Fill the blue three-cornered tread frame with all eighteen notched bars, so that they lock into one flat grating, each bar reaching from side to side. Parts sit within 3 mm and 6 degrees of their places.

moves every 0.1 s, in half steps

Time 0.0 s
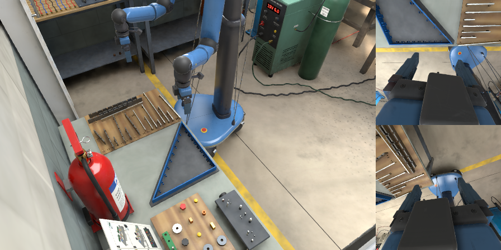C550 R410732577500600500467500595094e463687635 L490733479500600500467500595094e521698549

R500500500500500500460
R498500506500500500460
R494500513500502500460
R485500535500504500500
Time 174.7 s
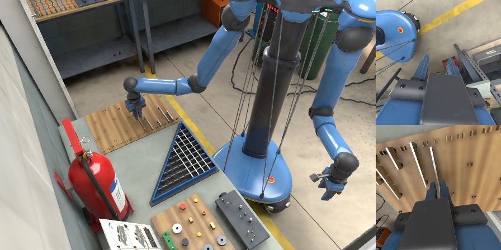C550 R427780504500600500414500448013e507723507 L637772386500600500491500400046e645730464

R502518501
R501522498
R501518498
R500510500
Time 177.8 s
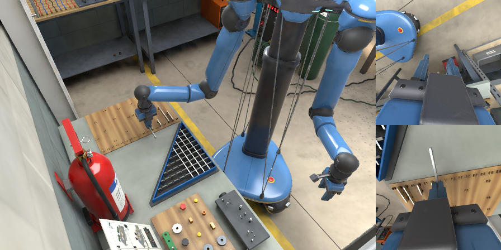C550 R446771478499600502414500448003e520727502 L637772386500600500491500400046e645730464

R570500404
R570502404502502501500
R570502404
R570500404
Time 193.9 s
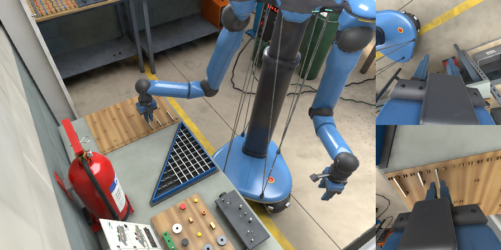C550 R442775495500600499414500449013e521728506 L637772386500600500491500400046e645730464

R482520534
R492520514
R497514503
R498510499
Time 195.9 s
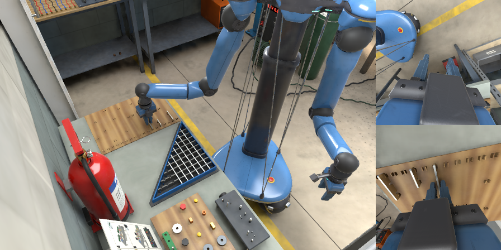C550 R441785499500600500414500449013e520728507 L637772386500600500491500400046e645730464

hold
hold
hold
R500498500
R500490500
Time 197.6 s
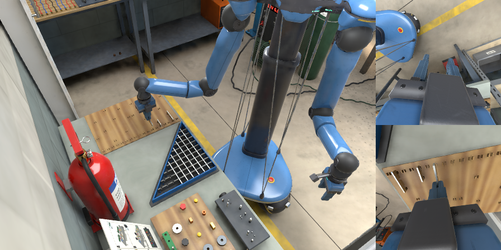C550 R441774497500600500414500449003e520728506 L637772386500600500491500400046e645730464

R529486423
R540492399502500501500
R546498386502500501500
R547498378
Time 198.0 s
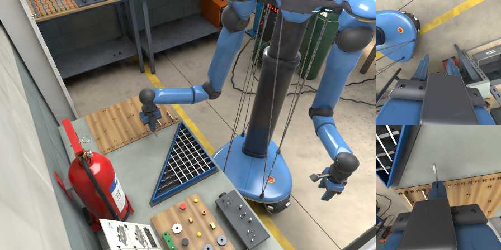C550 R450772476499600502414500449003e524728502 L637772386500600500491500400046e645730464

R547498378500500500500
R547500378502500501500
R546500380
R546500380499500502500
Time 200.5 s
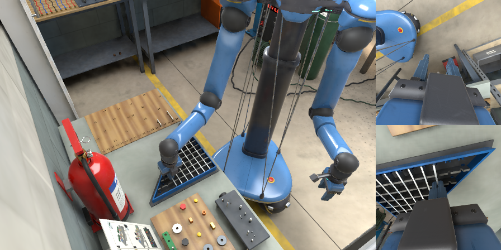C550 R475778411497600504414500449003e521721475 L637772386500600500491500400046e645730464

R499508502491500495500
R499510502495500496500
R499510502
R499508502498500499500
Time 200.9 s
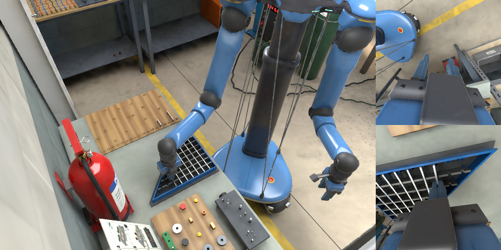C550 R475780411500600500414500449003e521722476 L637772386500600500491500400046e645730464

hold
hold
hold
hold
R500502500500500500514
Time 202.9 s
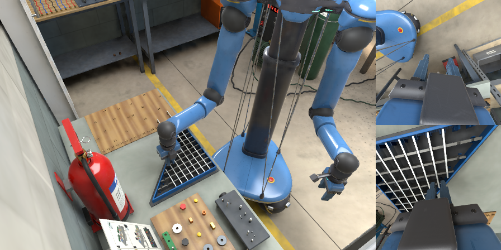C550 R474774427500600499414499449013e526727489 L637772386500600500491500400046e645730464

R493502621
R493500621
R494500619
R496502620
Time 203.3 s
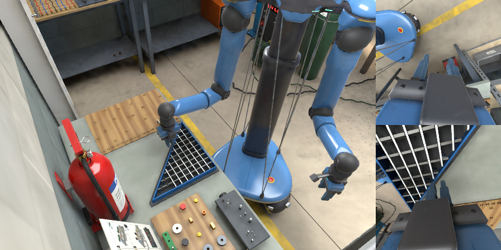C550 R472774456500600499414499449013e536730503 L637772386500600500491500400046e645730464

R495502622
R493500621
R491500621
R491500621
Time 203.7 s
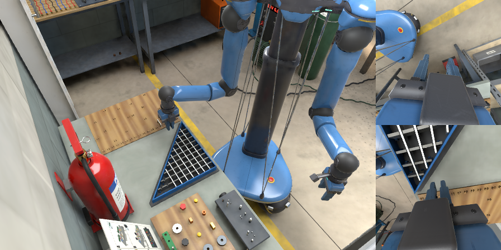C550 R471774483500600499414499449013e545731510 L637772386500600500491500400046e645730464

R492502617
R492504610
R492510591504500501500
R495516567
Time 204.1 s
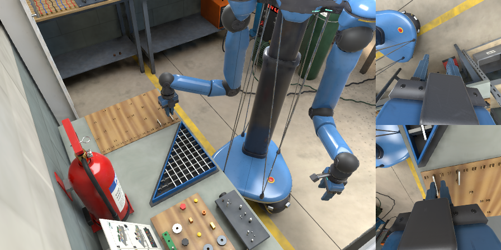C550 R470774504500600499414499449013e548731509 L637772386500600500491500400046e645730464

R497520539
R499522516
R501518504
R499510502
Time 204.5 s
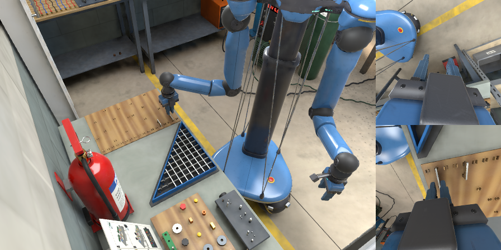C550 R469779511499600500414500449013e549731509 L637772386500600500491500400046e645730464

hold
hold
hold
R500504500
R500510500
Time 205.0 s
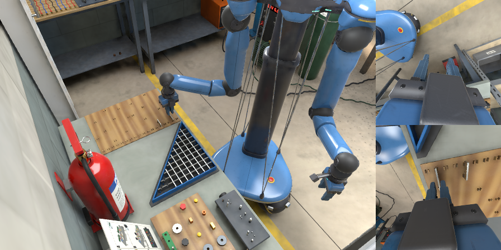C550 R469780512499600500414500449013e549731509 L637772386500600500491500400046e645730464

R500518500
R500524500
R500520500
R500510500
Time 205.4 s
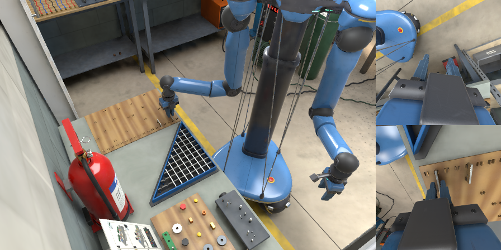C550 R469784512500600500414500449013e549731509 L637772386500600500491500400046e645730464

hold
R500500500
hold
hold
R500500500500500500487
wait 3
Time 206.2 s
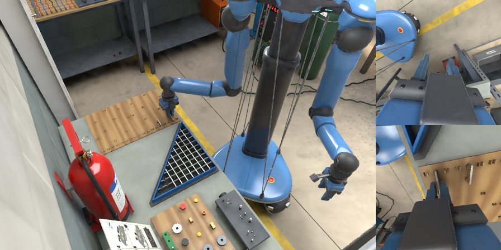C550 R469785512499600500414500449006e549731509 L637772386500600500491500400046e645730464

hold
hold
R500494500
R500486500
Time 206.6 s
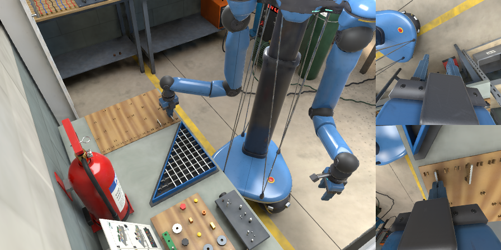C550 R469784511499600500414500449003e549731509 L637772386500600500491500400046e645730464

R500474500
R500462500
R500460500
R500466500
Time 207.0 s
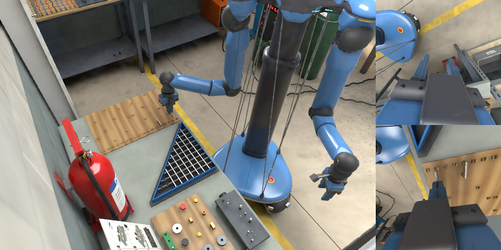C550 R469776511499600500414499449003e549731509 L637772386500600500491500400046e645730464

R500480500
R500492500
hold
hold
hold
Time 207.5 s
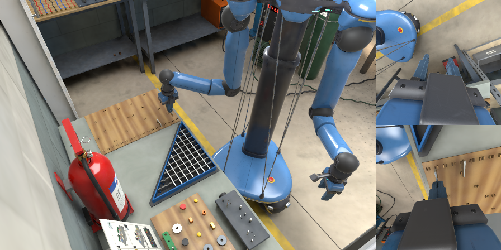C550 R469775511499600500414500449003e548731509 L637772386500600500491500400046e645730464

R500494492
R501488477
R501486448
R499488418502500501500
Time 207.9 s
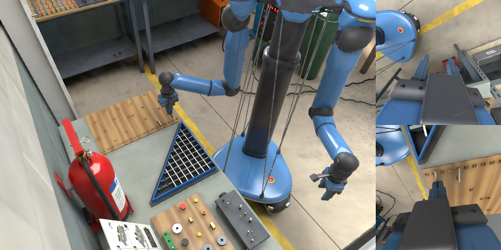C550 R470772503499600501414500449003e548731509 L637772386500600500491500400046e645730464

R498492395
R500498379502500501500
R503500371502500501500
R501500369501500502500
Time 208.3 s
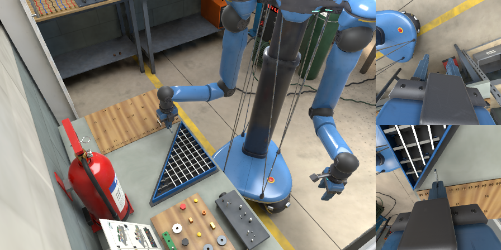C550 R470772480498600504414500449003e542731508 L637772386500600500491500400046e645730464

R501500369
R501500371500500500500
R499500370502500501500
R499500368501500502500
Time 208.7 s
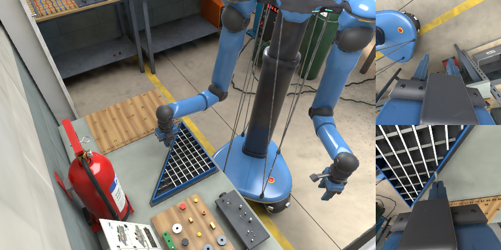C550 R470772448497600506414500449003e531729499 L637772386500600500491500400046e645730464

R501498369501500502500
R501498371
R500498373501500502500
R502498375
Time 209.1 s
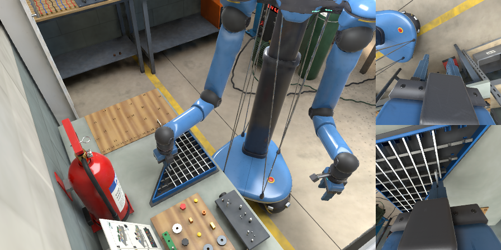C550 R470772420495600508414500449003e522724481 L637772386500600500491500400046e645730464

R500500394502500501500
R500502416
R500506450
R500510479
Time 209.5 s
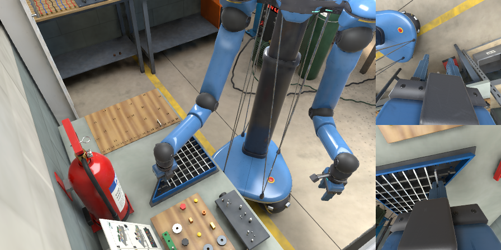C550 R470773405495599509414501449003e516716467 L637772386500600500491500400046e645730464

R497510495
R498504499
R498502499499500502500
hold
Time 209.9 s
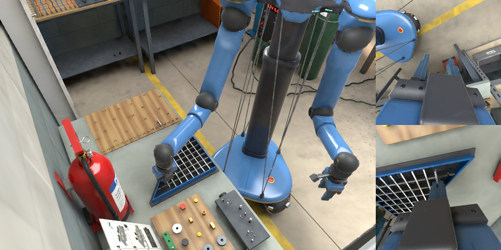C550 R470775404495599508414500449003e516715467 L637772386500600500491500400046e645730464

hold
hold
R501504502
R499510504
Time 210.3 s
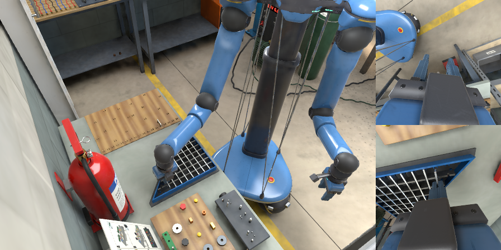C550 R470776404495599509414500449003e516715467 L637772386500600500491500400046e645730464

R499512502
R500510500500502500500
R504506495
R504504493
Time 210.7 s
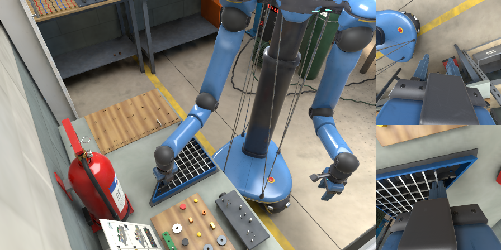C550 R470778404495599509414500450003e516715466 L637772386500600500491500400046e645730464

R503504497495500496500
R500506500488500492500
R499508502488500492500
R499510502491500495500
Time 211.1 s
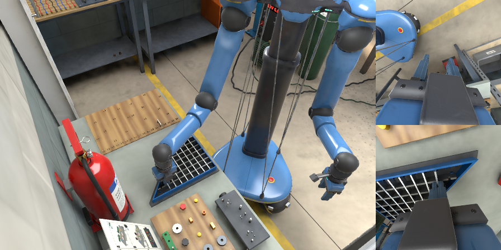C550 R470779404499600502414500450003e516716468 L637772386500600500491500400046e645730464

R499510502
R499508502498500499500
R499504502
hold
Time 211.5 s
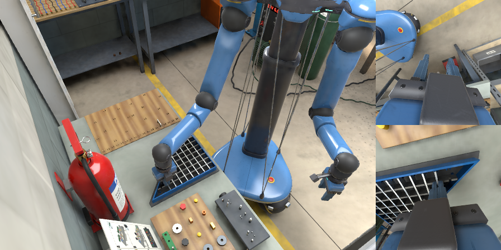C550 R470781404500600500414500449003e516717470 L638772386500600500491500400046e645730464

hold
R500500500500500500514
R500500500500500500510
hold
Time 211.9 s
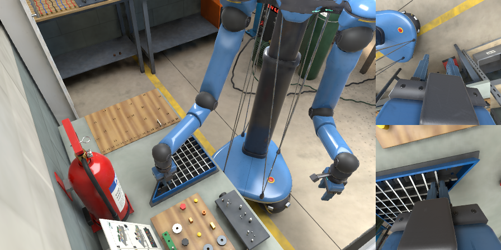C550 R470781404500600500414500449016e516717470 L637772386500600500491500400046e645730464

hold
hold
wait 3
R500494500
R499484504
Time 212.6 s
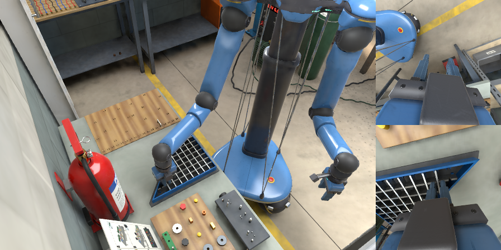C550 R470780404500600500414500450013e516717470 L637772386500600500491500400046e645730464

R497472518
R494466536
R490474568
R484486597
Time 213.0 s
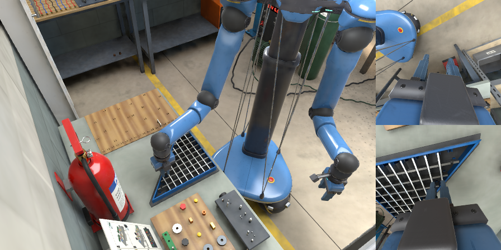C550 R468774415500600500414500450013e518720476 L637772386500600500491500400046e645730464

R482496618
R481500626
R481502626
R481502626
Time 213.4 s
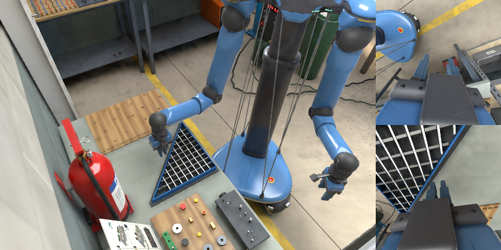C550 R464774439500600499414500450013e524727492 L637772386500600500491500400046e645730464

R481502626502498501500
R481502628
R479500627
R477500627
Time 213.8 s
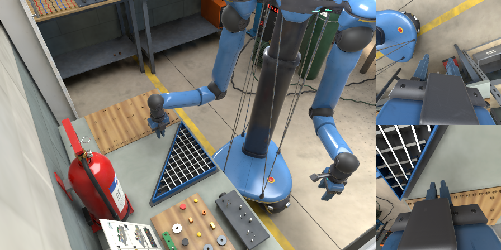C550 R460774470500600499414499449013e530730502 L637772386500600500491500400046e645730464

R477502627
R481504622
R484510604
R487514578
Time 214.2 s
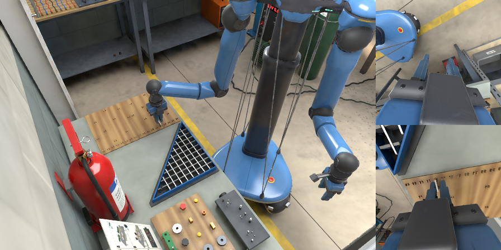C550 R456775494500600499414500449013e533730507 L637772386500600500491500400046e645730464

R493520546
R496524522
R498518508
R499510502
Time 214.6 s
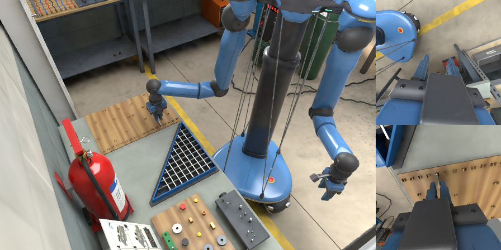C550 R455779499500600500414500449013e534730508 L637772386500600500491500400046e645730464

R500504500
hold
R500500500
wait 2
R500504500
R502510499
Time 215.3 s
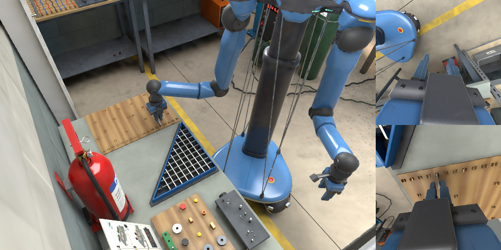C550 R455780499500600500414500449013e534730508 L637772386500600500491500400046e645730464

R502518499
R502524501
R502520501
R500510500
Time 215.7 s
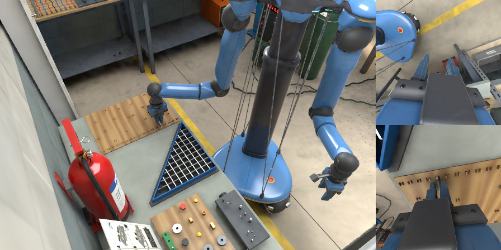C550 R455784499500600500414500449013e535730508 L637772386500600500491500400046e645730464

hold
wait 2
R500500500500500500487
hold
hold
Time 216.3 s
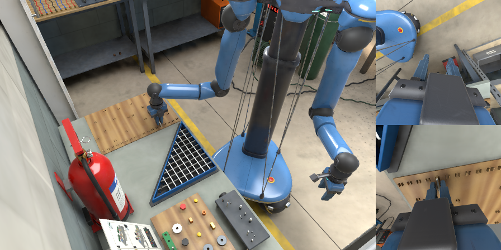C550 R455785498500600500414500449013e535730508 L637772386500600500491500400046e645730464

hold
hold
hold
R500494500
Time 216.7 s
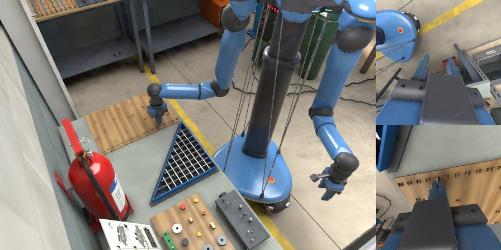C550 R455785498500600500414500449003e535730508 L637772386500600500491500400046e645730464

R500486500
R500474500
R500462500
R500460500
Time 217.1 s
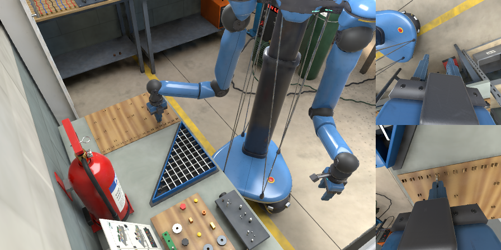C550 R455778498499600500414500449003e534730508 L637772386500600500491500400046e645730464

R500470500
R500480500
hold
hold
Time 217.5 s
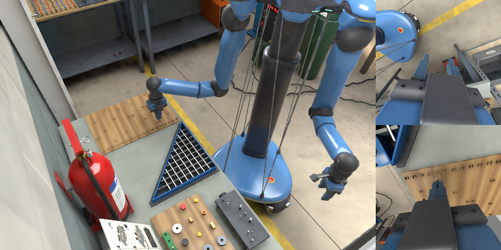C550 R455775498500600500414500449003e533730508 L637772386500600500491500400046e645730464

hold
R502494494
R501488482
R504486451502500501500
R509486421504500501500
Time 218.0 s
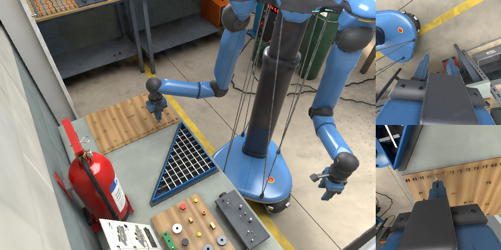C550 R456773493500600501414500449003e533730507 L637772386500600500491500400046e645730464

R511492399503500503500
R511496384503500503500
R511500378503500503500
R512500376503500503500
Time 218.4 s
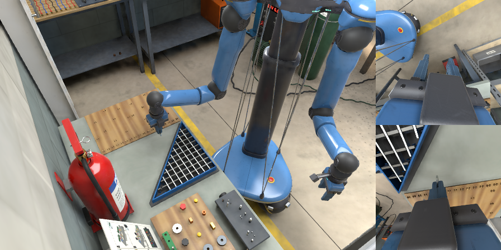C550 R458772469497600505414500449003e529729502 L637772386500600500491500400046e645730464

R512500376504500501500
R512500376504500501500
R512500376503500503500
R514498377503500503500
